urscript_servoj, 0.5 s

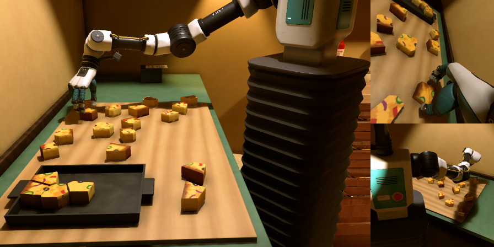R joints 38 42 52 62 -75 -55, 523 -532 60, 0 0 -100, 88 48 0, 60, tips 15 10 125, 24 84 125, 6 84 125, -10 40 66, -21 39 59. Torso joints 422. Base. Camera 1062 545 439, -64 -68 -36, -73 68 1
servoj([0.6649, 0.7257, 0.9074, 1.0749, -1.3048, -0.9627])
rq_move(97)
set_thumb([0.015, 0.010, 0.125])
set_index([0.024, 0.084, 0.125])
set_middle([0.006, 0.084, 0.125])
set_ring([-0.010, 0.040, 0.066])
set_little([-0.021, 0.039, 0.059])
set_torso([0.422])
set_base([0.000, 0.000, 0.0000])

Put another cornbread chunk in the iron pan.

servoj([0.6631, 0.7136, 0.8742, 1.0725, -1.2751, -0.9942])
rq_move(96)
set_base([0.000, 0.000, 0.0001])
